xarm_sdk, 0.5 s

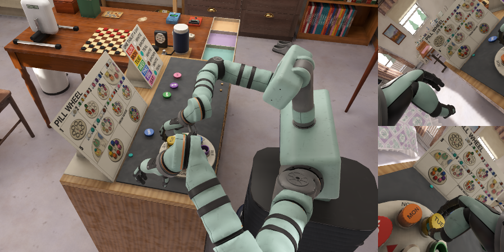R 540 25 68, 0 0 -100, 100 -7 0, 33, tips 13 16 104, 18 62 105, 3 63 105. L 510 300 209, 0 0 -100, -100 7 0, 45, tips 13 -11 105, 18 -69 106, 3 -68 105. Camera 325 713 881, 15 -68 -72, -98 -22 1
right.set_servo_cartesian([539.7, 24.7, 68.2, 179.7, 0.0, 85.9])
right.set_gripper_position(351)
right.move_thumb(13.1, 16.3, 104.3)
right.move_index(17.5, 62.0, 105.3)
right.move_middle(3.1, 62.6, 105.2)
left.set_servo_cartesian([510.0, 300.1, 209.1, 179.8, -0.3, -94.1])
left.set_gripper_position(477)
left.move_thumb(12.6, -10.6, 104.7)
left.move_index(18.2, -68.5, 105.6)
left.move_middle(3.2, -68.3, 105.2)

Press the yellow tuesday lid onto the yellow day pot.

right.set_servo_cartesian([540.4, 24.3, 59.7, 179.7, 0.0, 85.9])
right.set_gripper_position(193)
right.move_thumb(13.1, 29.7, 102.4)
right.move_index(17.4, 53.8, 104.2)
right.move_middle(3.3, 57.5, 104.2)
left.set_servo_cartesian([510.2, 300.2, 209.0, 179.8, -0.2, -94.1])
left.set_gripper_position(481)
left.move_thumb(12.7, -9.9, 104.7)
left.move_index(18.2, -68.7, 105.6)
left.move_middle(3.2, -68.7, 106.0)
